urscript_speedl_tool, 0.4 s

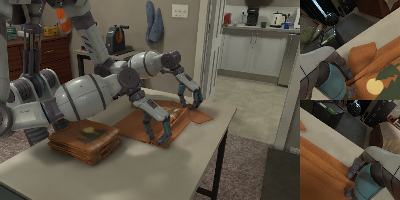R 31 495 805, 0 100 0, 88 0 -48, 21, tips 22 40 151, 30 79 153, 6 83 153. L 202 495 1114, 0 100 0, -88 0 48, 19, tips 22 -41 151, 29 -78 153, 6 -83 153. Base. Camera 515, 1 39 92, 100 -1 0

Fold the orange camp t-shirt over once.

speedl(in_tool([0.000, 0.000, 0.000, 0.00, 0.00, 0.00]), a=5) # right
rq_move(153) # right
set_thumb([-0.002, -0.020, 0.001]) # right
set_index([0.000, 0.014, 0.002]) # right
set_middle([-0.003, 0.006, 0.002]) # right
speedl(in_tool([0.000, 0.000, 0.000, 0.00, 0.00, 0.00]), a=5) # left
rq_move(151) # left
set_thumb([-0.002, 0.023, 0.000]) # left
set_index([0.002, -0.015, 0.000]) # left
set_middle([0.000, -0.008, 0.000]) # left
set_base([0.000, 0.000, 0.000])
